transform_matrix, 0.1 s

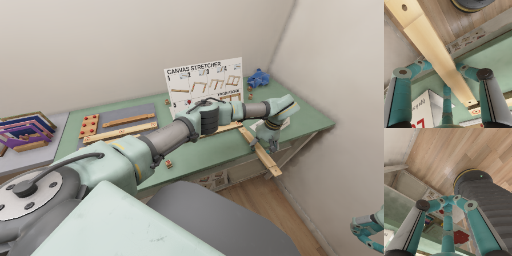R 331 -350 959, 0 0 -100, -82 57 0, 0, tips 0 -5 146, 5 3 147, -5 3 147. L 566 -76 873, 0 0 -100, -73 69 0, 56, tips 0 26 148, 35 -22 147, -34 -22 147. Base. Head 27 48. Camera 96 33 1422, 59 30 -75, 45 -89 0
right matrix: -0.574 -0.819 -0.002 0.331 -0.819 0.574 -0.002 -0.350 0.003 0.000 -1.000 0.959; gripper: 0.000; thumb: 0.000 -0.005 0.146; index: 0.005 0.003 0.147; middle: -0.005 0.003 0.147
left matrix: -0.688 -0.726 0.002 0.566 -0.726 0.688 -0.004 -0.076 0.001 -0.004 -1.000 0.873; gripper: 0.056; thumb: 0.000 0.026 0.148; index: 0.035 -0.022 0.147; middle: -0.034 -0.022 0.147
base: 0.000 0.000 0.000
head: 0.470 0.840

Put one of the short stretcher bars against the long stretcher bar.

right matrix: -0.574 -0.819 -0.002 0.332 -0.819 0.574 -0.002 -0.350 0.003 0.000 -1.000 0.959; gripper: 0.048; thumb: 0.000 0.023 0.124; index: -0.032 -0.018 0.109; middle: 0.032 -0.018 0.109
left matrix: -0.689 -0.725 0.002 0.572 -0.725 0.689 -0.004 -0.071 0.001 -0.005 -1.000 0.869; gripper: 0.041; thumb: 0.000 0.009 0.141; index: 0.030 -0.011 0.145; middle: -0.029 -0.011 0.145
